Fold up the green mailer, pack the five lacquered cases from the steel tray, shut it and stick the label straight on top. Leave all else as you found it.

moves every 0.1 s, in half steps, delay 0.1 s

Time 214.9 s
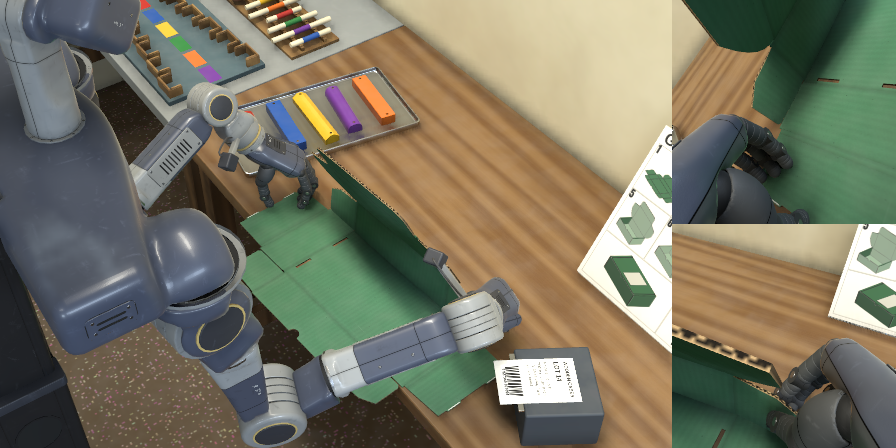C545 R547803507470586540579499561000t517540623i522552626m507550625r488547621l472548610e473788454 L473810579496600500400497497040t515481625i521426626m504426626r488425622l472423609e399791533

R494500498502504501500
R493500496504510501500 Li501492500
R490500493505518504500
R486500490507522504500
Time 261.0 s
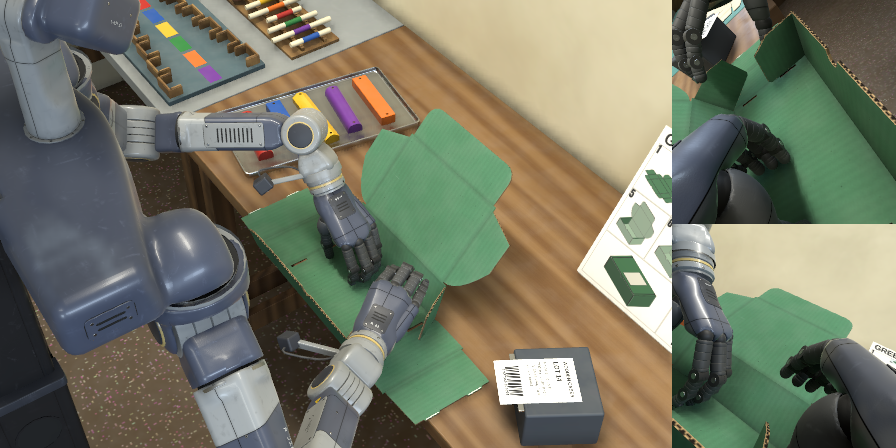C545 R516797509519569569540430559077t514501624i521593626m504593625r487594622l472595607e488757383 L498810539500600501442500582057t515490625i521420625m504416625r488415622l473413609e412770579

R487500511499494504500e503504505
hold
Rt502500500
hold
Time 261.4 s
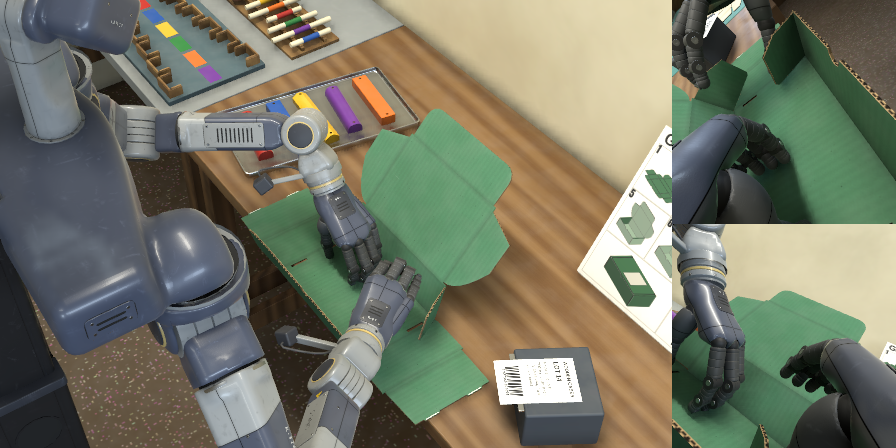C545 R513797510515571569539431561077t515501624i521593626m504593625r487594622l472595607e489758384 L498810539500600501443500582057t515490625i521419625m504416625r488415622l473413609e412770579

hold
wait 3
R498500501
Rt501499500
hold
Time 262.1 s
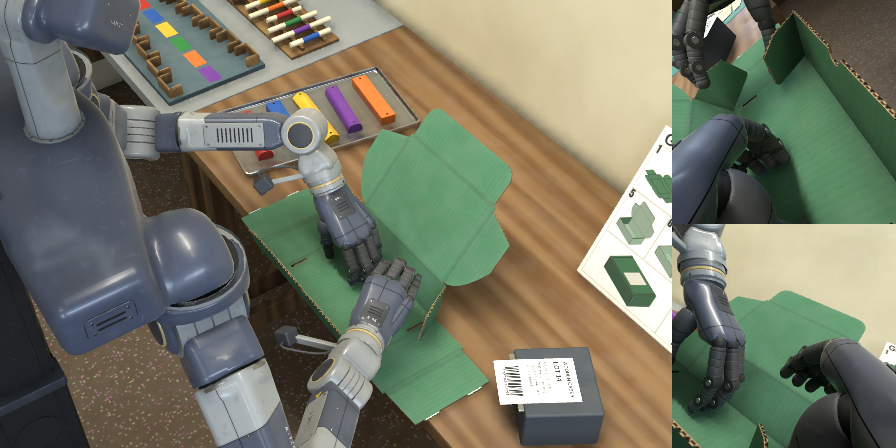C545 R513797510515570569539431561077t516501624i521593626m504593625r487594622l472595607e489758384 L498810539500600501442500582057t515490625i521419625m504416625r488415622l473413609e412770579

hold
hold
hold
Rt500499500
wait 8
Rt501500500
hold
hold
hold
Rt500500501
Rt500500501
Rt501500500
Rt500500499
hold
hold
hold
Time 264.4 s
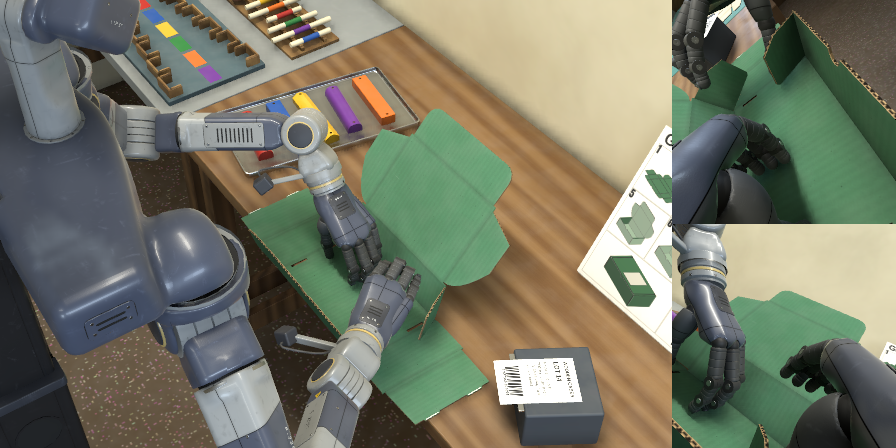C545 R513797510515570569539431561077t515501624i521593626m504593625r487594622l472595607e489758384 L498810539500600501442500582057t515490625i521419625m504416625r488415622l473413609e412770579

hold
hold
Rt501500500
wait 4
R507500496500502500500
R517500490500504500500t502499501
R524500482500508500500
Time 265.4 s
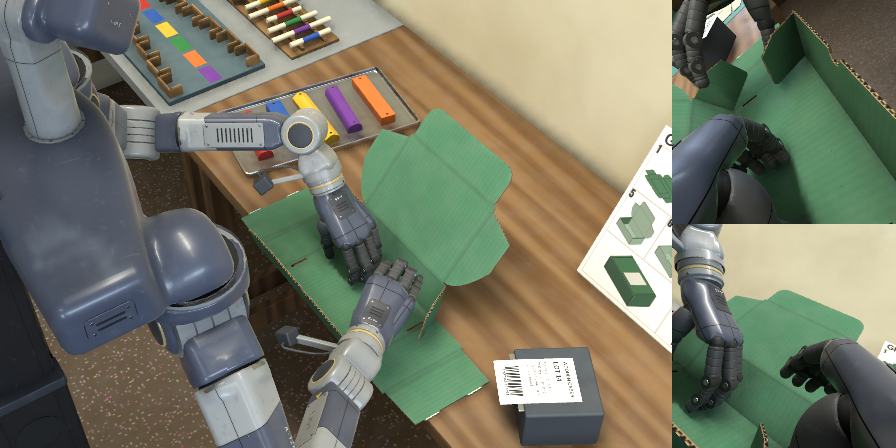C545 R514797510515570569539431561077t515501624i521593626m504593625r487594622l472595607e489758384 L498810539500600501443500582057t515490625i521419625m504416625r488415622l473413609e412770579

R528500475499512502500
R528502466497516503500
R525502457497518503500t499500500
R517504453497518503500
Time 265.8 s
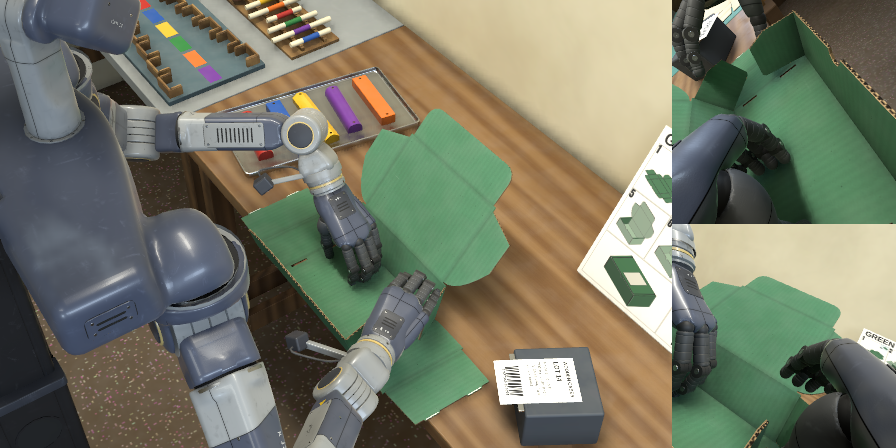C545 R521797503521571567547433557078t516500625i521593626m504593625r487594622l472595607e485756381 L498810539500600501443500582057t515490625i521419625m504416625r488415622l473413609e412770579

R512504451495516503500
R507498454495512505500e459482476
R506490456495508505500t500501500i500499500m500499500r500498500l500499501e463476475
R505482460495504503500t500502500e467472476
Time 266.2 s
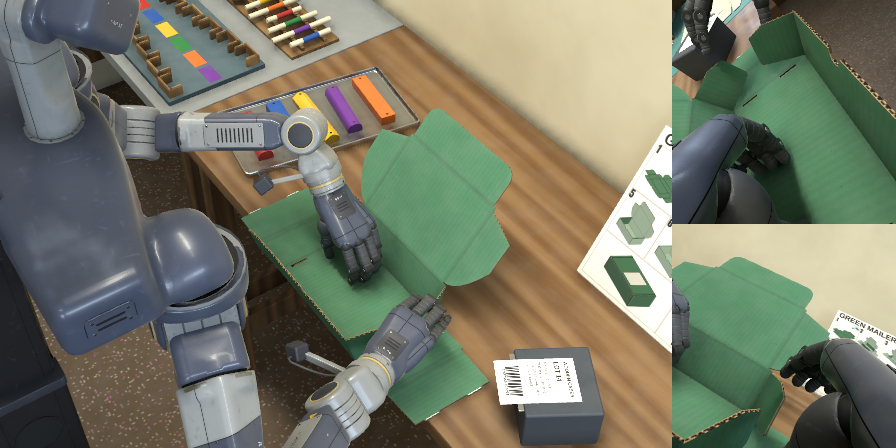C545 R523797492526574562555436554078t515500625i521593626m504593625r487593622l472595607e476753376 L498810539500600501442500582057t515490625i521419625m504416625r488415622l473413609e412770579

R506476462495504503500e460476478
R505472466495504503500e449484483
R502470471t500506500i500496500m500497500e447490489
R502472480498502501500t500500499i500499500m500499500e445504497
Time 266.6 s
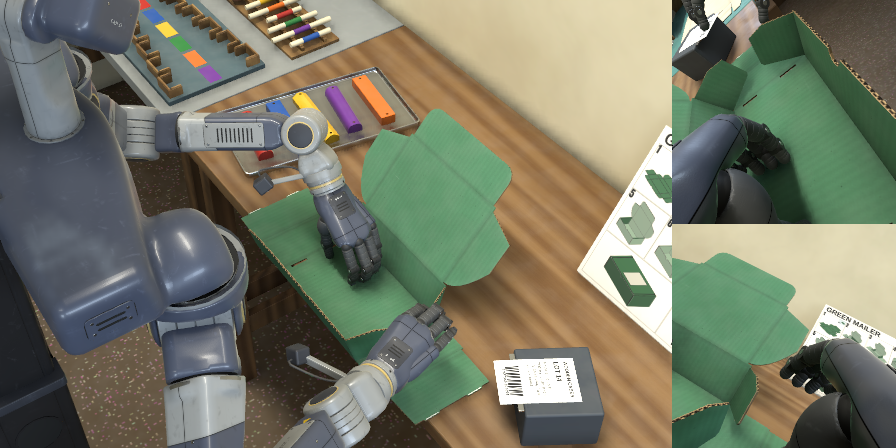C545 R524792484526577559557439554075t515502625i521592626m504592625r487592622l472593608e467748372 L498810539500600501442500582057t515490625i521419625m504416625r488415622l473413609e412770579

R502480486t500507500i500496500m500497500e446518506
R500488494500502500500t500497500i500502500m500501500e465514507
R501496498t500498500
hold
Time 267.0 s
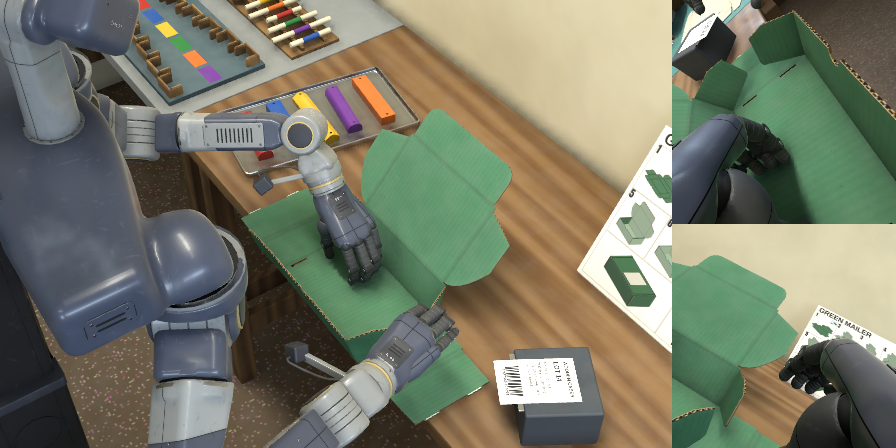C545 R524788481527577558559440554070t515505625i521590626m504590625r487592622l472593608e456750372 L498810539500600501442500582057t515490625i521419625m504416625r488415622l473413609e412770579

hold
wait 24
R498500501
hold
hold
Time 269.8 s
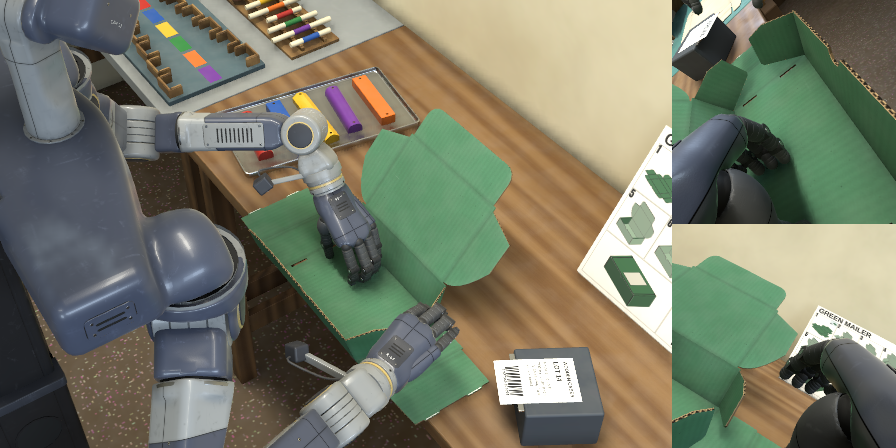C545 R524788481527577558559440554074t515502625i521591626m504591625r487592622l472593608e457750372 L498810539500600501442500582057t515490625i521419625m504416625r488415622l473413609e412770579

hold
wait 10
R498502501498500501500
R496504499
R497506497499500504500
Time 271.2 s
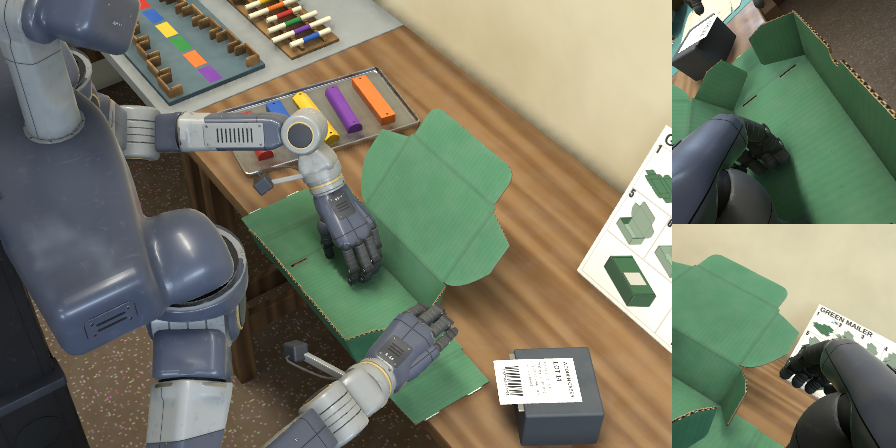C545 R524788481526578557559440554074t515502625i521591626m504591625r487592622l472593608e455751373 L498810539500600501442500582057t515490625i521419625m504416625r488415622l473413609e412770579

R495512495498502506500
R493514494498502506500e485504502
R489516495498500506500e487498501
R488518492498500508500e485498500
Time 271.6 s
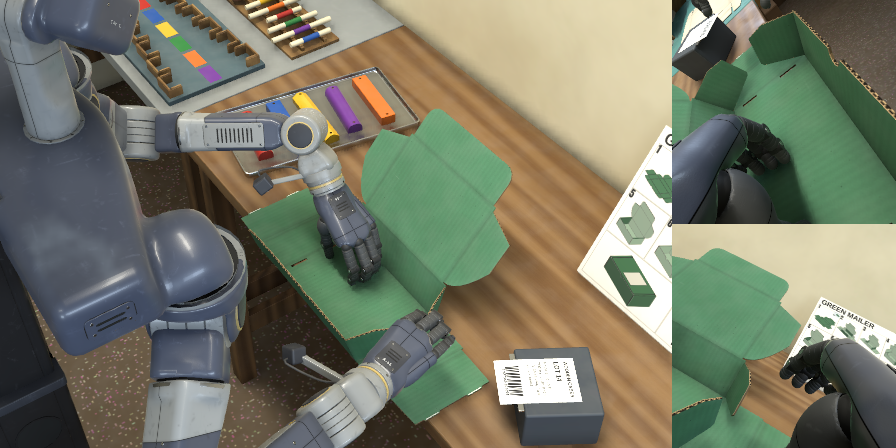C545 R522791480524579556562443555074t515502625i521591626m504591625r487592622l472593608e453751373 L498810539500600501442500582057t515490625i521419625m504416625r488415622l473413609e412770579

R486518492500500508500e481500501
R481518493500500508500e479500500
R479516492500500508500e477498502
R476514495502500509500e477498502
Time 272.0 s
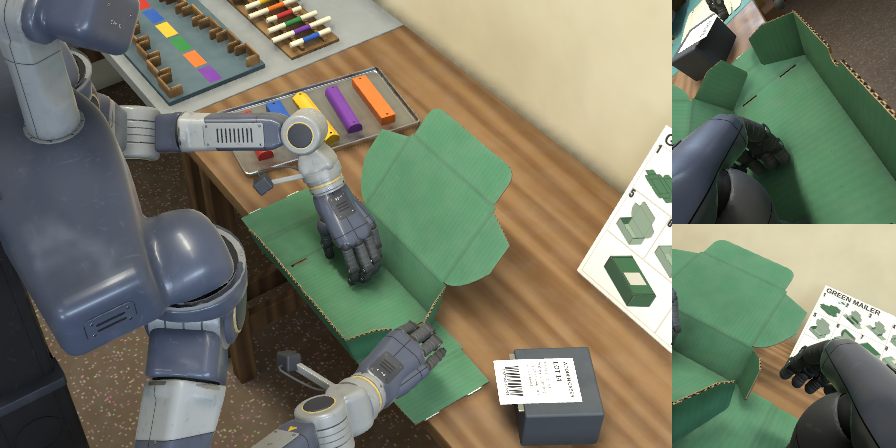C545 R519795478519581556565447554074t515502625i521591626m504591625r487592622l472593608e449751373 L498810539500600501442500582057t515490625i521419625m504416625r488415622l473413609e412770579

R478512496504500509500e476498504
R478510498506500510500e476498506
R477506500509500507500e474500505
R481500501511500505500e473500507
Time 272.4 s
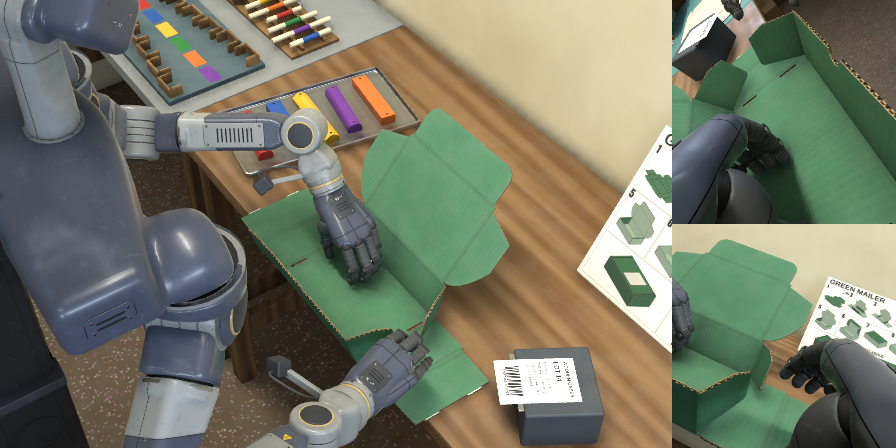C545 R513797477513580559569450552074t515502625i521591626m504591625r487592622l472593608e444750374 L498810539500600501442500582057t515490625i521419625m504416625r488415622l473413609e412770579

R485496500512502503500e473498507
R487492501514504502500e473498509
R492490498515508500500e473500509
R499488498515510500500e473500509
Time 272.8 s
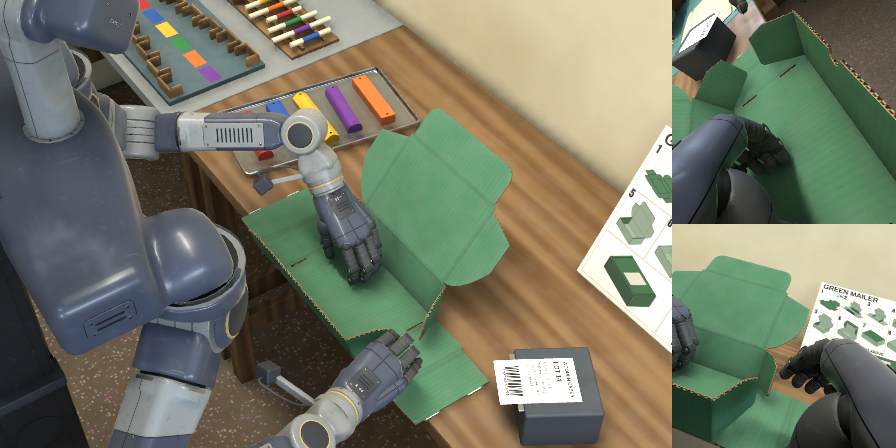C545 R510796477514573566571446545074t515502625i521591626m504591625r487592622l472593608e437750376 L498810539500600501442500582057t515490625i521419625m504416625r488415622l473413609e412769579

R504486495515512498500e474500509
R508484492514514496500e474500511
R512488489512518495500e474500511
R515490485512520495500e476502512
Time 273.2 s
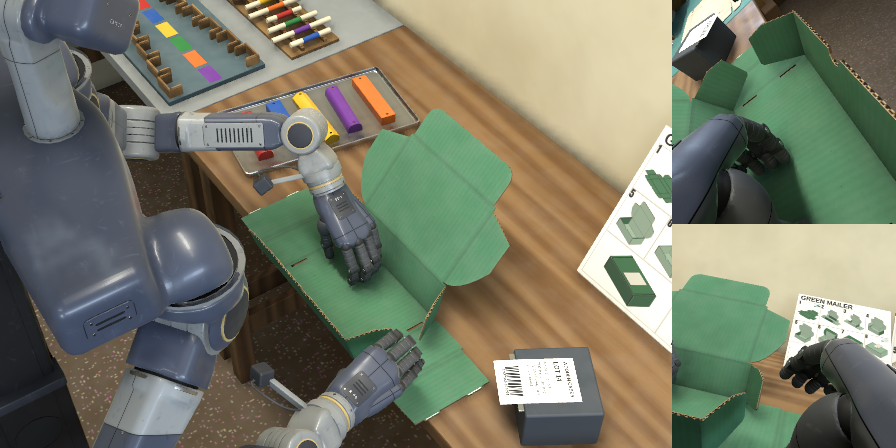C545 R511793476521567572573441534074t515502625i521591626m504591625r487592622l472593608e431750378 L498810539500600501442500582057t515490625i521419625m504416625r488415622l473413609e412770579

R516492482509520496500e476502510
R516494480507520498500e478500511
R519496478505520497500e480500511
R517498478503520497500e482500512
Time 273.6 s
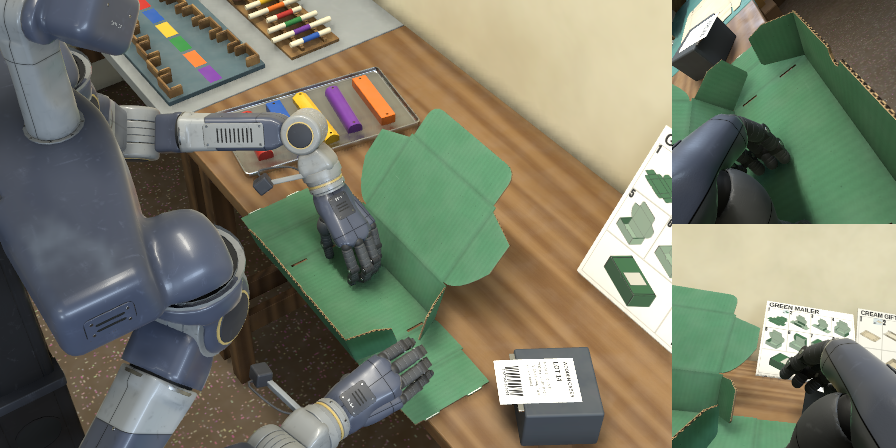C545 R515790471535560572575436516074t515502625i521591626m504591625r487592622l472593608e426750381 L498810539500600501442500582057t515490625i521419625m504416625r488415622l473413609e412770579

R514502479502518499500e485500510
R512502480501518498500e485500508
R511504482500514500500e488502507
R508504486500512500500e490502506
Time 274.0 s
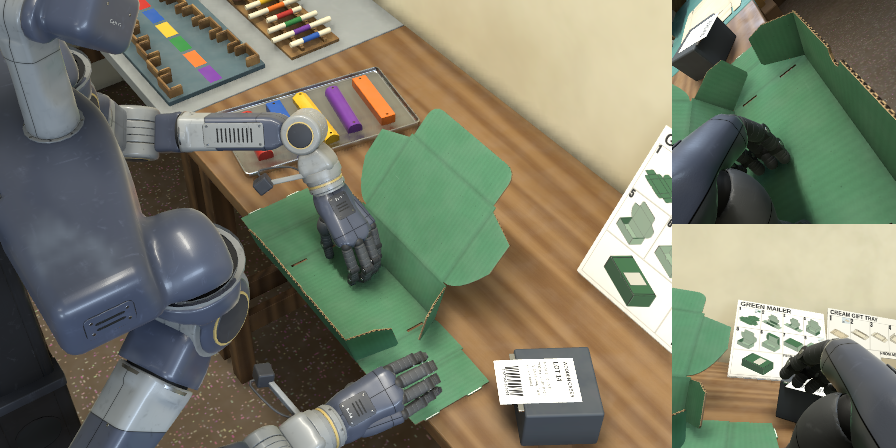C545 R518790467545558568576435506074t515502625i521591626m504591625r487592622l472593608e423750383 L498810539500600501442500582057t515490625i521419625m504416625r488415622l473413609e412770579

R507502490500510500500e493500504
R504502493
R501502496500502500500
hold
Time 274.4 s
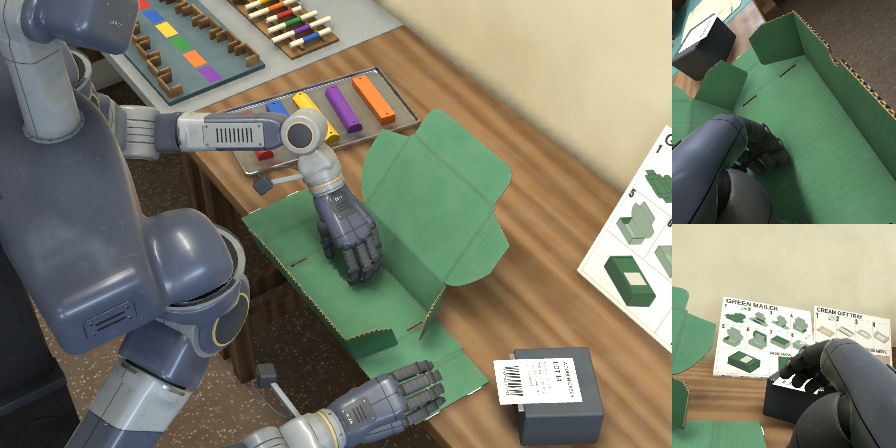C545 R520791464549558564576435501074t515502625i521591626m504591625r487592622l472593608e422750384 L498810539500600501442500582057t515490625i521419625m504416625r488415622l473413609e412770579

hold
R501500502
hold
R500504500502502501500t500501500m500499500r500499500l500499500
R501512496506504500500t500509500i500496500m500497500
R502522492511508499500t500502500i499500500m500499500
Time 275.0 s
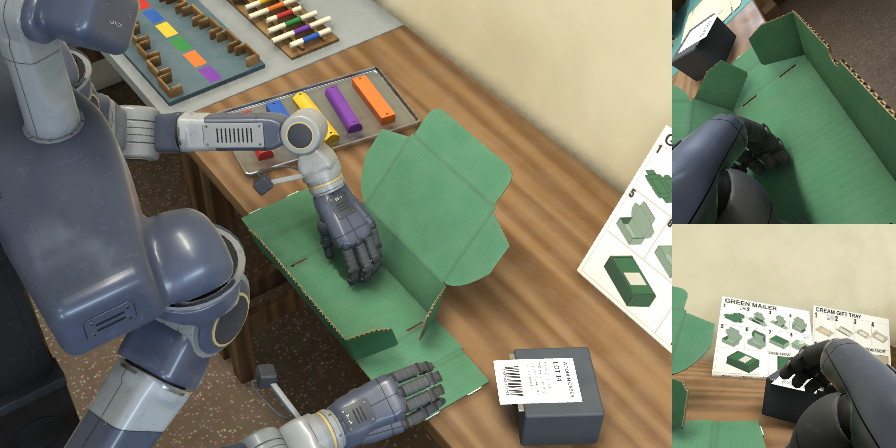C545 R520791464550558564576435500074t515503625i521591626m504591625r487592622l472593608e421751384 L498810539500600501442500582057t515490625i521419625m504416625r488415622l473413609e412770579

R501530490515512498500t500511500i500494500m500497500
R502536486521514498500t500496500i500501500m500501500
R504542485524516496500
R504544487526518497500
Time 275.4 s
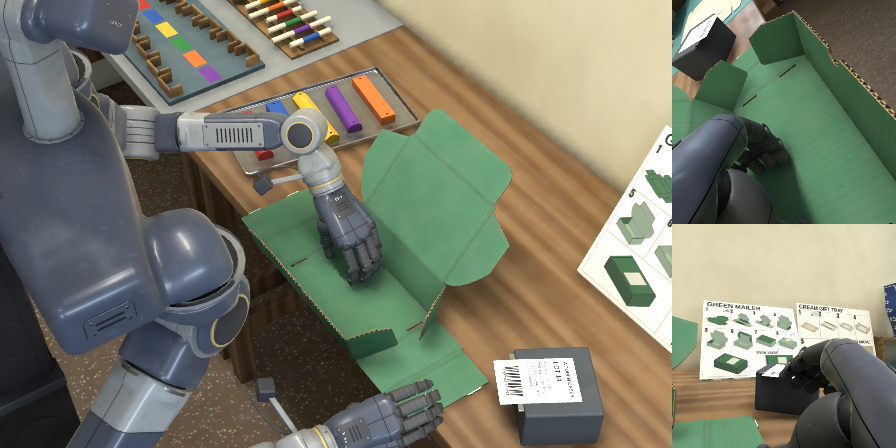C545 R521797461556549566574435486063t515510625i521587626m504589625r487591622l472592608e421754387 L498810539500600501442500582057t515490625i521419625m504416625r488415622l473413609e412770579

R503540488526518497500
R503536488526518497500
R503532490525518499500
R504530493525518499500
